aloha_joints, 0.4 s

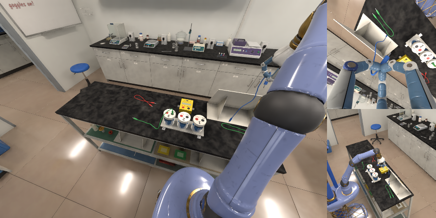R joints 5 24 -28 47 15 94 -125, 560 -172 438, 28 -7 -96, -14 98 -11, 1, tips 0 -10 133, 5 3 130, -7 6 133. Torso joints 528. Base. Head 15 47. Camera 17 171 702, 66 18 -73, 26 -97 0
[0.090, 0.424, -0.482, 0.825, 0.269, 1.640, -2.176, 0.01, 0.000, -0.010, 0.133, 0.005, 0.003, 0.130, -0.007, 0.006, 0.133, 0.528, 0.000, 0.000, 0.000, 0.260, 0.821]

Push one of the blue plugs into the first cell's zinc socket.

[0.090, 0.425, -0.482, 0.825, 0.269, 1.640, -2.176, 0.00, 0.000, -0.004, 0.129, 0.001, 0.000, 0.127, -0.001, 0.000, 0.127, 0.528, 0.000, 0.000, 0.000, 0.259, 0.821]
